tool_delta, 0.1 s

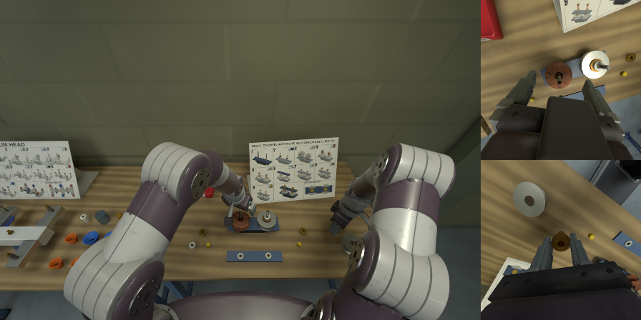R 359 702 362, -1 100 -1, -76 -1 -65, 35. L 1 672 430, 14 95 27, 90 -1 -44, 94. Base. Camera 835, 0 70 72, 100 0 0

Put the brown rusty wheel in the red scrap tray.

R542467518501501500465 L500500500500500500501 B500500500
